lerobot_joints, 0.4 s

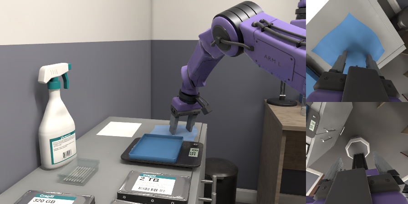R joints 142 28 76 108 102 108 -141, 356 -40 258, 0 0 -100, 0 -100 0, 94. L joints 117 1 26 62 -23 -52 40, 686 114 17, 31 -3 -95, -9 -100 0, 60. Torso joints 628. Camera -69 699 337, 83 -51 -23, -53 -85 0
{"right_j1.pos": 141.7, "right_j2.pos": 27.7, "right_j3.pos": 75.9, "right_j4.pos": 107.7, "right_j5.pos": 101.9, "right_j6.pos": 108.1, "right_j7.pos": -141.0, "right_grip.pos": 100, "left_j1.pos": 117.4, "left_j2.pos": 1.5, "left_j3.pos": 26.4, "left_j4.pos": 62.1, "left_j5.pos": -23.2, "left_j6.pos": -51.6, "left_j7.pos": 39.9, "left_grip.pos": 64, "t1.pos": 627.5}

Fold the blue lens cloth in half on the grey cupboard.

{"right_j1.pos": 141.8, "right_j2.pos": 27.7, "right_j3.pos": 76.0, "right_j4.pos": 107.7, "right_j5.pos": 101.9, "right_j6.pos": 108.1, "right_j7.pos": -141.0, "right_grip.pos": 100, "left_j1.pos": 118.8, "left_j2.pos": 1.9, "left_j3.pos": 27.0, "left_j4.pos": 61.7, "left_j5.pos": -22.0, "left_j6.pos": -54.0, "left_j7.pos": 39.7, "left_grip.pos": 64, "t1.pos": 627.5}
